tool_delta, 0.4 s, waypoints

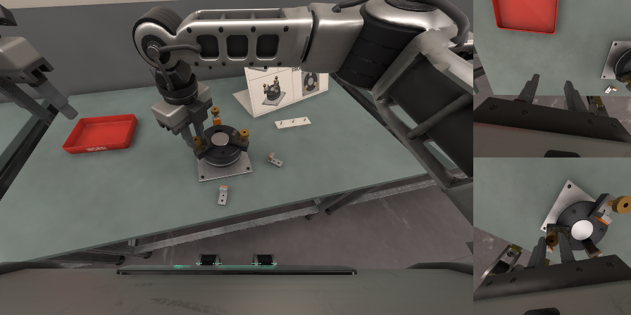R -103 296 264, 0 100 0, 56 0 83, 24. L -370 210 259, 0 100 0, 100 0 0, 50. Base. Head 0 55. Camera 1293, 0 82 57, 100 0 0

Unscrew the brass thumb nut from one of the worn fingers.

R500500500500500501514 L500501500500500500501 B500500500 E500497
